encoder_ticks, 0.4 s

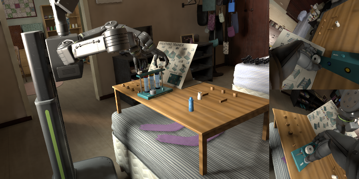R joints 108 54 -107 127 79 -48 30, 445 -97 396, 0 0 -100, 66 75 0, 54, tips 13 4 106, 18 68 105, 3 72 105, -11 74 103, -23 68 92. L joints 105 11 -111 82 72 -54 60, 604 -45 381, 3 5 -100, -93 36 -1, 42, tips 13 -12 105, 20 -66 106, 5 -67 106, -8 -33 55, -18 -33 50. Torso joints 674. Base. Camera 107 -1346 698, 22 92 -31, 96 -26 -10
3273,2661,830,3493,2944,1501,2390,54,13,4,106,18,68,105,3,72,105,-11,74,103,-23,68,92,3240,2172,786,2981,2871,1438,2730,42,13,-12,105,20,-66,106,5,-67,106,-8,-33,55,-18,-33,50,674,0,0,2048

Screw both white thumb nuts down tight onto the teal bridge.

3262,2664,824,3497,2925,1507,2397,43,12,8,104,18,63,105,3,65,105,-11,66,103,-23,67,91,3240,2172,786,2981,2871,1438,2730,42,13,-12,105,20,-66,106,5,-67,106,-8,-34,55,-18,-33,50,674,0,0,2048
